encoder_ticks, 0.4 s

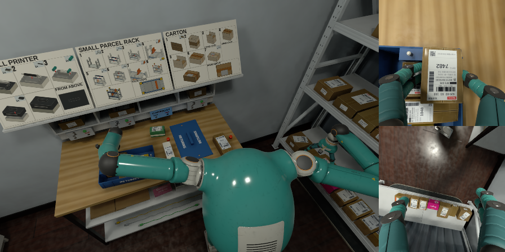R joints -42 64 66 130 -91 93 158, 199 -520 71, 0 0 -100, 87 50 0, 126, tips 0 -75 146, 12 74 147, -12 74 147. L joints 80 122 -83 99 -97 63 13, 350 700 82, 0 44 -90, 99 9 5, 69, tips 0 44 145, 12 -42 146, -12 -42 146. Torso joints 388. Base. Camera -365 265 1084, 67 -5 -74, -11 -99 -3
1569,2775,2798,3526,1014,3105,3843,126,0,-75,146,12,74,147,-12,74,147,2963,3431,1104,3175,940,2766,2195,69,0,44,145,12,-42,146,-12,-42,146,388,0,0,2048

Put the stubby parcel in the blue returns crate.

1569,2775,2798,3526,1013,3105,3843,126,0,-75,146,12,74,147,-12,74,147,2962,3428,1104,3173,940,2766,2195,70,0,45,145,12,-43,147,-12,-43,146,388,0,0,2048
